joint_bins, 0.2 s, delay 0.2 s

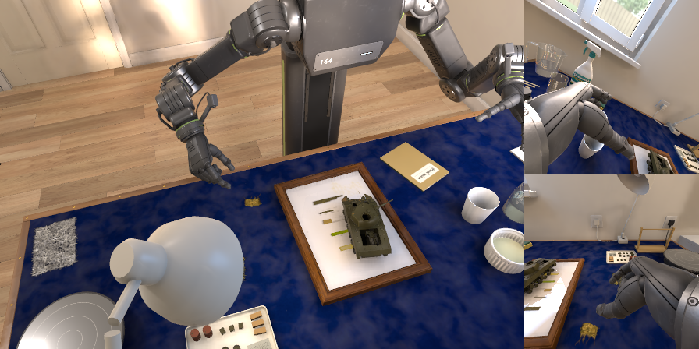R joints -31 47 51 126 80 -66 35, 390 -399 138, 26 59 -77, 93 -36 4, 27, tips 12 12 105, 13 67 105, 5 37 62, -8 34 55, -18 33 50. L joints 15 31 2 131 46 -64 80, 517 171 224, 39 -86 -32, -91 -42 1, 81, tips 13 10 103, 18 -89 104, 3 -89 105, -11 -90 102, -24 -88 86. Torso joints 601. Camera 969 -444 780, -65 14 -75, 26 96 -5

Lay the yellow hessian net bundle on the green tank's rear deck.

124 120 123 128 124 133 117 85 128 128 128 128 128 128 128 128 128 128 128 128 128 128 128 128 128 128 128 128 128 128 255 128 128 128 128 128 128 128 128 128 128 128 128 128 128 128 128
